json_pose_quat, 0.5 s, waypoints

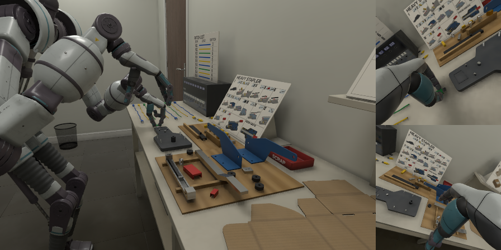R 510 -320 223, 0 0 -100, 100 0 0, 119, tips 21 -13 152, 30 130 154, 6 130 155. L 543 67 23, 0 0 -100, -98 -21 0, 0, tips 21 -43 153, 24 -72 155, 8 -54 84. Camera 534 -1143 385, 14 95 -30, 99 -14 0
{"right": {"position": [0.510, -0.320, 0.223], "rotation": [0.001, -0.707, -0.707, 0.000], "gripper": 0.119, "thumb": [0.021, -0.013, 0.152], "index": [0.030, 0.130, 0.154], "middle": [0.006, 0.130, 0.155]}, "left": {"position": [0.543, 0.067, 0.023], "rotation": [0.000, -0.778, 0.629, 0.001], "gripper": 0.000, "thumb": [0.021, -0.043, 0.153], "index": [0.024, -0.072, 0.155], "middle": [0.008, -0.054, 0.084]}}

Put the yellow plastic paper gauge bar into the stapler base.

{"left": {"position": [0.541, 0.066, 0.029], "thumb": [0.022, -0.054, 0.149], "index": [0.026, -0.061, 0.151], "middle": [0.008, -0.055, 0.079]}}
